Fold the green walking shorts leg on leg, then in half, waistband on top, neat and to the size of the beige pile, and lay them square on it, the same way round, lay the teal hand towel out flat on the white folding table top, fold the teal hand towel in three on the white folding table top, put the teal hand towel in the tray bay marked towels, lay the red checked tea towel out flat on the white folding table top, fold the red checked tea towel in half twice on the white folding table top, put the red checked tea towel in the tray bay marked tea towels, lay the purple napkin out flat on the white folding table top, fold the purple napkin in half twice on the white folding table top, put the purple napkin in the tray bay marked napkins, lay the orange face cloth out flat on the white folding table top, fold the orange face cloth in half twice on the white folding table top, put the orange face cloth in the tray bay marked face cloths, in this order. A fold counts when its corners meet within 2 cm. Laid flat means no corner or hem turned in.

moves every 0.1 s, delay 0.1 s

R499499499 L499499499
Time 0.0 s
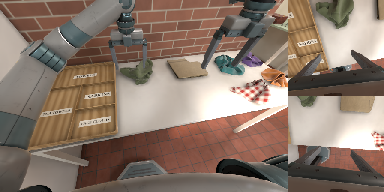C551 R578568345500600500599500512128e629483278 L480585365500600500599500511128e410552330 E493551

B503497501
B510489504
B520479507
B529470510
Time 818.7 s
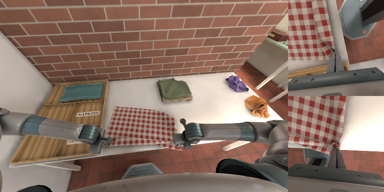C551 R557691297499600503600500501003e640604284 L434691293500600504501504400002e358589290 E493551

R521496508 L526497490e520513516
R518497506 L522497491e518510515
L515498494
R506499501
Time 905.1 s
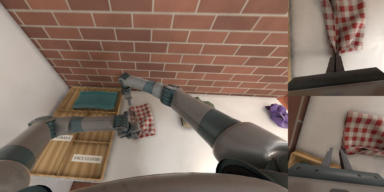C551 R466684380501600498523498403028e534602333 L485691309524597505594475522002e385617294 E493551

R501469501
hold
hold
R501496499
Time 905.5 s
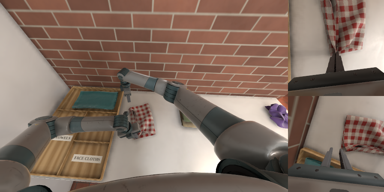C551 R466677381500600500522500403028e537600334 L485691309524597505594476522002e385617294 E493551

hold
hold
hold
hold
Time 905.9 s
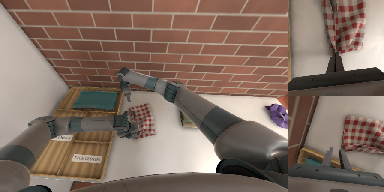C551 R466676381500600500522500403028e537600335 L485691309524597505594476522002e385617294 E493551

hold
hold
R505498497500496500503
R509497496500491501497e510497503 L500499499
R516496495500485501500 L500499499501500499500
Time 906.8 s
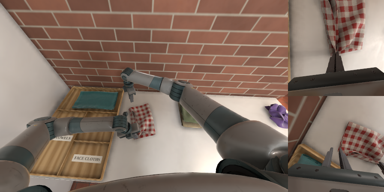C551 R472675379499600501543501410025e545600336 L484691309526597506594474522002e384617293 E493551

R521495490500476501496 L500499499500500498500
R521495490500476501500 L500499499500500498500
R522495490500476501500 L501500499501500498500
R521496490500476501500e526495503 L501499500501500498500
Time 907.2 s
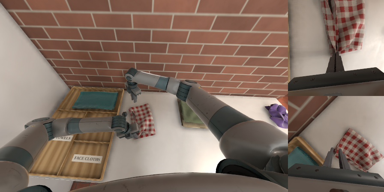C551 R479674376498600501568502426021e556600337 L484691309528596506593472522002e383617292 E493551

R520496490500476501500 L501499500501500498500
R519496489500476501500 L501498500501500498500
R519496489500476501496 L501498500500500498500
R519495489500476501500 L501499499500500498500
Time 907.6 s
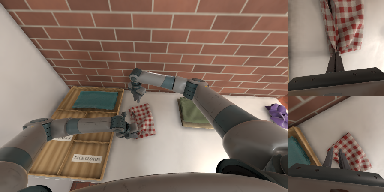C551 R484672374497600500583503444021e562598337 L484691309530595507593470521002e382617291 E493551

R519496489500476501500 L501499499500500498500
R518497489500476501500 L501500499501500498500
R517498488500476501497 L500500499501500498500
R516499488500476501507 L500500499501500498500
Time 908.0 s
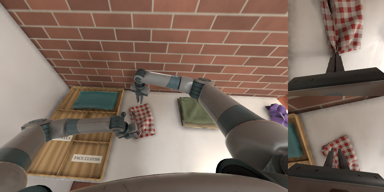C551 R490672371495600500594504467014e570597337 L484691309531595507592468521002e381617290 E493551

R515499487501476501500 L500499499501500497500
R516499487501476502500
R516498486502476502497e522494498 L501499499
R517499486502477502507 L501499499500500498500
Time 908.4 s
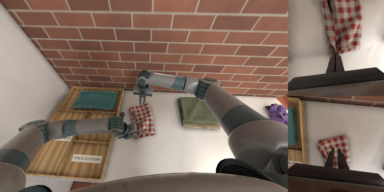C551 R495671367494600499600506493014e576596336 L484691309534594508591465521002e379617289 E493551

R516499487502478502500 L501500500500500498500
R512499490501484502500
hold
L500499499
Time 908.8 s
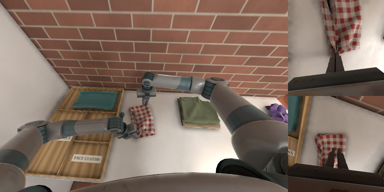C551 R499671364492600500599508515011e584595335 L484691310535593508591464521002e378617288 E493551

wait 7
R501500499 L501499499
hold
hold
R506499495501492501503 L501499499501500499500
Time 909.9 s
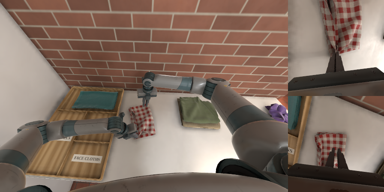C551 R500672363492600500598508517011e585595335 L485691309536593508591464521002e378617288 E493551

R511499491502485502500
R515499487502480502496 L500499499501500498500
R516499485502477502500
R516499484502476502500 L500499500500500497500
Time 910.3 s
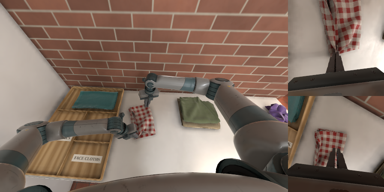C551 R503672361490600500595509531008e588594334 L485690309537593508590463520002e378617288 E493551

R516499483502476503500 L500500500
R515500482502476503500 L500500500501500497500
R515501480502477503500
R513502480502477502503 L500499499501500498500
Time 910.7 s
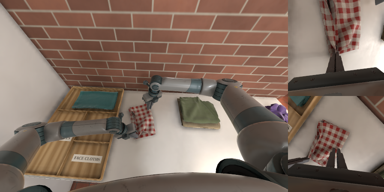C551 R507672356487599499583511555008e596593332 L484691310539592508589460520002e376617286 E493551

R511502481502476502492e516494495 L500499498501499498500
R510501481502476502500 L500499499
R509500480502476503500 L500499499500500498500
R507500479502476503500 L500499499500500498500
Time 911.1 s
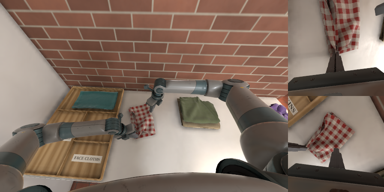C551 R511673349485599498564511576000e602592329 L484691310541591510588458520002e375617285 E493551

R505500479502476503500 L500499499500500498500
R502501479502476503500 L501499499501500498500
R499501479503477503500 L501499499501500498500
R495504478504477503500
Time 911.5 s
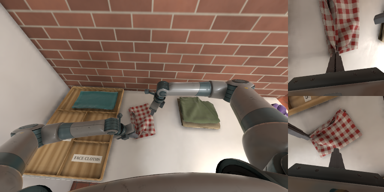C551 R512673343482598496542511590000e606591328 L484691310543590510588456520002e374617284 E493551

R491507476504477504500 L501499499500500498500
R489511475504477504500
R488513473504477504500
R487515473504477504500 L500499499501500499500
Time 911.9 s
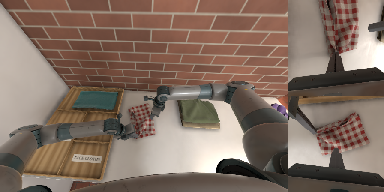C551 R509676336479598496517508598000e606593327 L485690310544589510587455520002e374617284 E493551

R486516471504477504500 L500499499501500499500
R484517471505477504500 L500499499501500498500
R482516471505477504500e488510501 L499499499
R483514474504480504500
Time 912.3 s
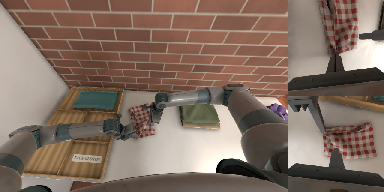C551 R505681327477597495492503600000e603597326 L485690310545589510586454520002e373617283 E493551

R484510479503484503500
R490506486502490502500
hold
hold
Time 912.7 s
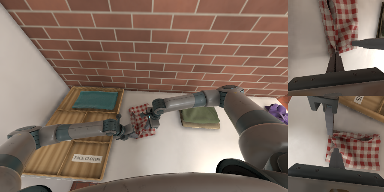C551 R501684322475597494478500598000e600599327 L485691310546588510586453520002e373617282 E493551

hold
hold
R505504497500500499500
R509510495500500498500
R513516494501500496500
